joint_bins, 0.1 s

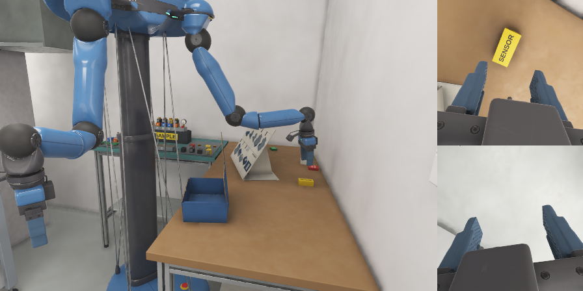R joints 35 10 98 0 -111 -125, 407 -447 143, -4 3 -100, 100 0 -4, 80. L joints 49 23 76 -5 -91 7, 412 628 134, 3 17 -98, 83 -55 -7, 57. Torso joints 842. Base. Camera 1100 -455 507, -76 60 -25, 61 79 3

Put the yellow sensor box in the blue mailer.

128 128 128 128 128 128 218 129 133 111 128 135 116 156 128 128 128 128
